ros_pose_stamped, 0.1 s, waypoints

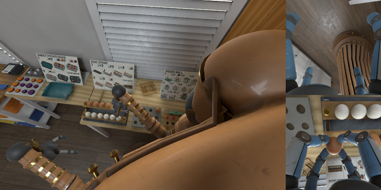R 481 -105 168, 11 3 -99, 99 6 12, 37, tips 0 -27 178, 29 -1 178, 0 29 178, -28 0 178. L 435 418 131, 0 0 -100, 86 -50 0, 195, tips 0 110 179, 110 0 179, 0 -110 179, -110 0 179. Base. Camera 89 -36 990, 42 -28 -86, -56 -83 0
right_pose: {position: {x: 0.4810, y: -0.1048, z: 0.1676}, orientation: {x: 0.682, y: 0.729, z: 0.050, w: 0.032}}
right_gripper: {position: 0.0369}
right_thumb: {thumb_x: 0.0000, thumb_y: -0.0271, thumb_z: 0.1780}
right_index: {index_x: 0.0287, index_y: -0.0006, index_z: 0.1781}
right_middle: {middle_x: -0.0003, middle_y: 0.0294, middle_z: 0.1781}
right_ring: {ring_x: -0.0277, ring_y: -0.0003, ring_z: 0.1783}
left_pose: {position: {x: 0.4347, y: 0.4177, z: 0.1309}, orientation: {x: 0.867, y: 0.499, z: -0.001, w: 0.000}}
left_gripper: {position: 0.1954}
left_thumb: {thumb_x: 0.0000, thumb_y: 0.1098, thumb_z: 0.1788}
left_index: {index_x: 0.1098, index_y: 0.0000, index_z: 0.1788}
left_middle: {middle_x: 0.0000, middle_y: -0.1098, middle_z: 0.1788}
left_ring: {ring_x: -0.1098, ring_y: 0.0000, ring_z: 0.1788}
base: {forward: 0.0000, left: 0.0000, turn_left: 0.000}

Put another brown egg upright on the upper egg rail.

right_pose: {position: {x: 0.5215, y: -0.0755, z: 0.1698}, orientation: {x: 0.682, y: 0.729, z: 0.050, w: 0.031}}
right_gripper: {position: 0.0224}
right_thumb: {thumb_x: 0.0000, thumb_y: -0.0208, thumb_z: 0.1752}
right_index: {index_x: 0.0178, index_y: -0.0003, index_z: 0.1733}
right_middle: {middle_x: -0.0003, middle_y: 0.0180, middle_z: 0.1728}
right_ring: {ring_x: -0.0167, ring_y: -0.0003, ring_z: 0.1727}
left_pose: {position: {x: 0.4346, y: 0.4179, z: 0.1308}, orientation: {x: 0.867, y: 0.499, z: -0.001, w: 0.001}}
base: {forward: -0.0005, left: 0.0003, turn_left: 0.000}
